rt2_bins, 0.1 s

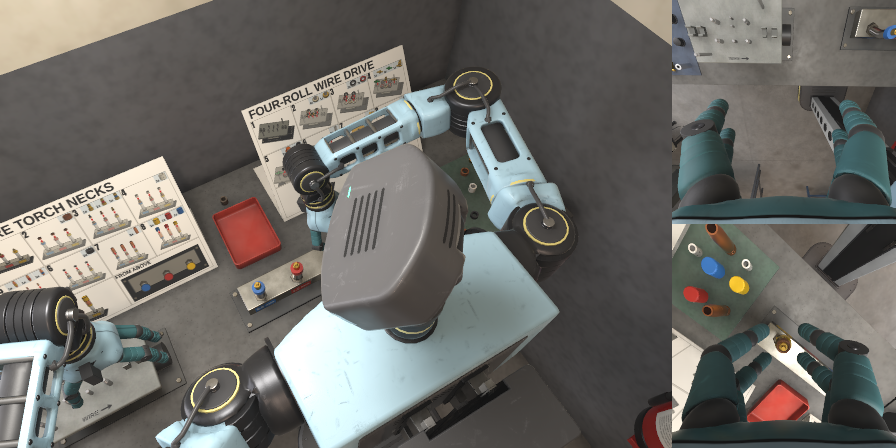R 343 -63 180, -19 -17 -97, -65 76 0, 29, tips 19 -22 131, 19 22 131, -19 23 131, -19 -23 131. L 244 375 333, 0 0 -100, 0 -100 0, 112, tips 19 66 131, 19 -66 131, -19 -66 131, -19 66 131. Base. Camera -88 165 1079, 45 -23 -86, -49 -87 -2

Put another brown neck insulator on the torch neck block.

0 129 126 128 129 127 132 188 128 128 128 128 128 128 128 128 128 128 128 128 128 128 128 128 128 128 0 128 128 128 128 128 128 128 128 128 128 128 128 128 128 128
